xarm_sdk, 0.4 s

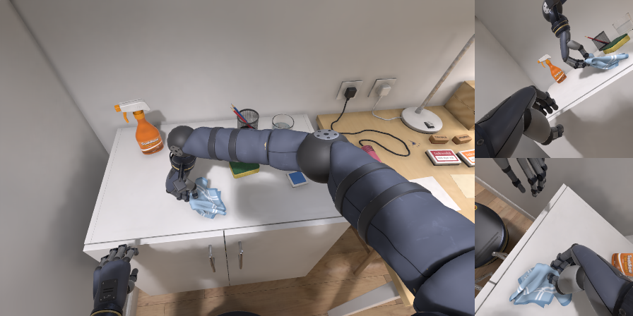R 503 80 819, -3 -45 -89, 4 89 -45, 0, tips 16 44 122, 21 58 125, 4 56 124, -12 52 121, -28 54 110. L 336 237 796, 56 3 -83, -83 -4 -56, 31, tips 15 -24 124, 21 -70 125, 4 -70 125, -13 -70 121, -28 -72 109. Camera 126 -8 1444, 63 -7 -77, -11 -99 0
right.set_servo_cartesian([503.0, 79.7, 819.0, -153.4, -0.2, 177.1])
right.set_gripper_position(0)
right.move_thumb(16.0, 43.9, 122.0)
right.move_index(20.8, 57.9, 125.5)
right.move_middle(4.0, 56.3, 124.3)
right.move_ring(-12.2, 52.0, 121.5)
right.move_little(-28.0, 54.4, 109.5)
left.set_servo_cartesian([335.6, 236.6, 795.5, -146.0, 0.2, -87.0])
left.set_gripper_position(271)
left.move_thumb(14.8, -24.3, 124.0)
left.move_index(21.0, -69.6, 125.3)
left.move_middle(3.6, -70.1, 125.3)
left.move_ring(-12.6, -70.3, 121.5)
left.move_little(-27.8, -72.3, 109.5)

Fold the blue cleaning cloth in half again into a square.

right.set_servo_cartesian([504.4, 105.7, 798.3, -153.4, 0.0, 177.1])
right.set_gripper_position(4)
right.move_thumb(17.1, 54.5, 117.6)
right.move_index(20.2, 47.0, 121.5)
right.move_middle(4.3, 52.8, 122.7)
right.move_little(-27.9, 54.3, 109.5)
left.set_servo_cartesian([335.6, 236.4, 795.5, -146.0, 0.2, -87.0])
left.move_thumb(14.9, -24.0, 124.0)
left.move_middle(3.7, -70.2, 125.2)
left.move_ring(-12.6, -70.4, 121.4)
left.move_little(-27.9, -72.5, 109.5)
